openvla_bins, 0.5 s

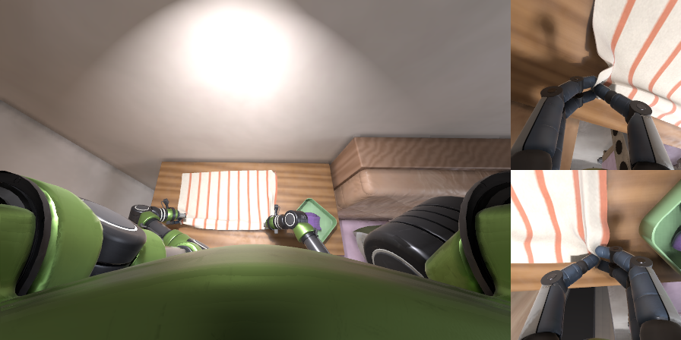R 92 289 931, 0 40 92, 100 0 0, 0, tips 0 -5 142, 12 8 144, -12 7 144. L -401 259 942, 0 41 91, 96 -27 12, 0, tips 0 6 142, 12 -6 144, -12 -6 144. Base. Head 0 66. Camera 1821, 0 -41 -91

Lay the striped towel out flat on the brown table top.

128 143 122 126 128 128 0 128 128 128 128 128 128 128 128 128 128 141 125 128 125 121 0 128 128 128 128 128 128 128 128 128 128 128 128 128 128
